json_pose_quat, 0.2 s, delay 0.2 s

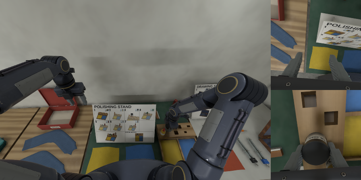R 383 -273 81, 0 0 -100, -100 -1 0, 50. L 410 266 383, 0 0 -100, 0 -100 0, 55. Base. Camera 54 -6 812, 70 -5 -71, -7 -100 0
{"right": {"position": [0.383, -0.273, 0.081], "rotation": [0.000, -0.711, 0.703, 0.000], "gripper": 0.050}, "left": {"position": [0.410, 0.266, 0.383], "rotation": [0.000, -1.000, 0.000, 0.000], "gripper": 0.055}, "base": [0.000, 0.000, 0.000]}

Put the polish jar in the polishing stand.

{"right": {"position": [0.383, -0.273, 0.070], "rotation": [0.000, -0.711, 0.703, 0.001], "gripper": 0.046}}
